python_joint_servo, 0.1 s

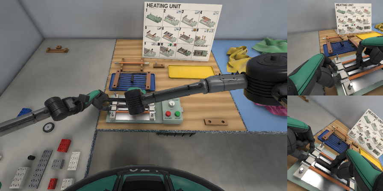R joints 75 18 -108 106 28 -76 107, 408 52 844, 0 7 -100, 100 -1 0, 0, tips 13 41 124, 24 52 126, 6 54 124, -10 40 61, -21 40 55. L joints 19 67 -53 115 38 -22 68, 410 159 834, -1 -57 -82, -100 1 0, 8, tips 15 -30 124, 16 -63 125, 6 -44 74, -10 -40 66, -21 -39 60. Torso joints 318. Base. Head 0 52. Camera 97 -1 1364, 57 0 -82, 0 -100 0
right.servo_j([1.316, 0.318, -1.885, 1.843, 0.483, -1.327, 1.860])
right.gripper.move(0.000)
right.move_thumb(0.013, 0.041, 0.124)
right.move_index(0.024, 0.052, 0.126)
right.move_middle(0.006, 0.054, 0.124)
right.move_ring(-0.010, 0.040, 0.061)
right.move_little(-0.021, 0.040, 0.055)
left.servo_j([0.326, 1.175, -0.929, 2.001, 0.660, -0.377, 1.187])
left.gripper.move(0.008)
left.move_thumb(0.015, -0.030, 0.124)
left.move_index(0.016, -0.063, 0.125)
left.move_middle(0.006, -0.044, 0.074)
left.move_ring(-0.010, -0.040, 0.066)
left.move_little(-0.021, -0.039, 0.060)
torso.move(0.318)
base.move(0.000, 0.000, 0.000)
head.move(-0.001, 0.909)

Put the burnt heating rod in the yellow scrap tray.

right.servo_j([1.311, 0.313, -1.888, 1.834, 0.481, -1.321, 1.860])
right.move_thumb(0.016, 0.049, 0.122)
right.move_index(0.023, 0.050, 0.125)
right.move_middle(0.006, 0.053, 0.124)
right.move_ring(-0.010, 0.041, 0.060)
left.servo_j([0.330, 1.175, -0.932, 1.999, 0.666, -0.376, 1.183])
left.gripper.move(0.002)
left.move_thumb(0.015, -0.035, 0.124)
left.move_index(0.016, -0.060, 0.125)
left.move_ring(-0.009, -0.040, 0.066)
